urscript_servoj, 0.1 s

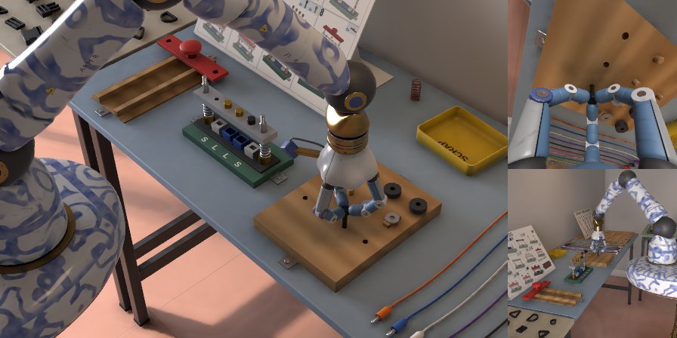R joints 32 41 0 97 1 42 -32, 482 -261 57, 1 0 -100, 100 -1 1, 10, tips 0 -13 131, 11 6 131, -11 6 131. Torso joints 533. Base. Camera -204 -871 988, 47 57 -67, 74 -67 -5
servoj([0.5518, 0.7176, -0.0055, 1.6858, 0.0092, 0.7289, -0.5503])
rq_move(237)
set_thumb([0.000, -0.013, 0.131])
set_index([0.011, 0.006, 0.131])
set_middle([-0.011, 0.006, 0.131])
set_torso([0.533])
set_base([0.000, 0.000, 0.0000])

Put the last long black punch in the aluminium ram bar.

servoj([0.5189, 0.6454, -0.0061, 1.7117, 0.0083, 0.7763, -0.5174])
rq_move(255)
set_thumb([0.000, -0.008, 0.128])
set_index([0.004, 0.002, 0.126])
set_middle([-0.005, 0.003, 0.127])
